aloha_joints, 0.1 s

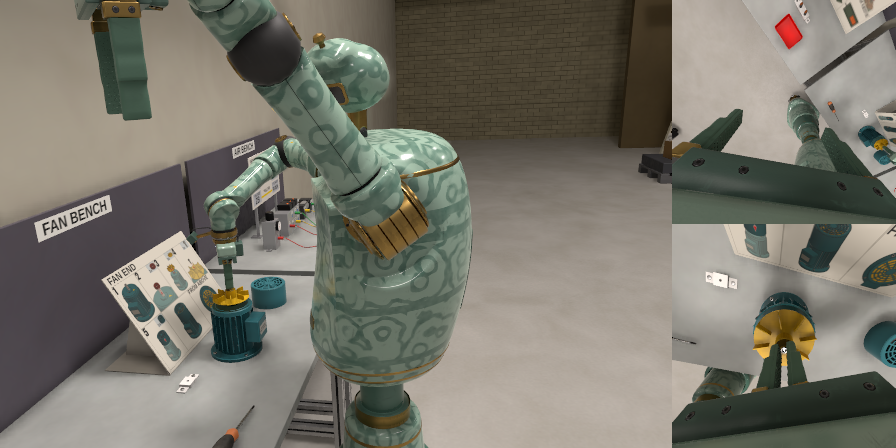R joints 107 75 -128 125 -124 80 -159, 335 -351 202, 1 0 -100, 11 -99 0, 9. L joints 150 6 97 46 -38 164 63, 336 510 718, 1 0 -100, 33 -94 0, 110. Torso joints 452. Base. Camera 226 1000 732, -14 -95 -28, -99 16 -5
[2.617, 0.105, 1.696, 0.795, -0.655, 2.867, 1.099, 1.00, 1.868, 1.313, -2.226, 2.173, -2.171, 1.404, -2.772, 0.08, 0.452, 0.000, 0.000, 0.000]

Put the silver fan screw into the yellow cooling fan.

[2.618, 0.106, 1.702, 0.790, -0.662, 2.871, 1.100, 1.00, 1.833, 1.318, -2.202, 2.168, -2.175, 1.395, -2.573, 0.00, 0.452, 0.000, 0.000, 0.000]
